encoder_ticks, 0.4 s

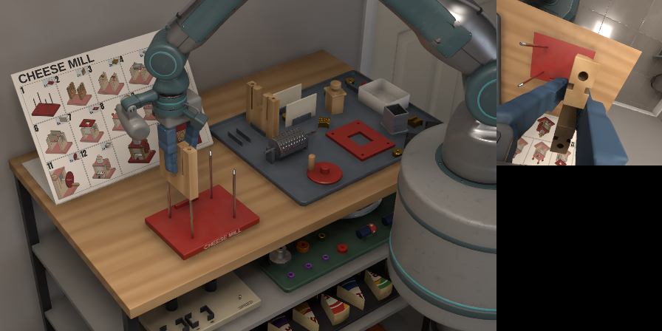R joints -48 45 94 0 41 44, 431 442 189, 0 0 -100, -7 100 0, 19. Torso joints 369. Base. Camera -759 1073 1165, 67 -46 -59, -56 -83 1
1504,2559,3114,2051,2515,2544,19,369,0,0,2048

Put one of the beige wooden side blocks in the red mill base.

1505,2571,3111,2051,2507,2543,10,369,0,0,2048
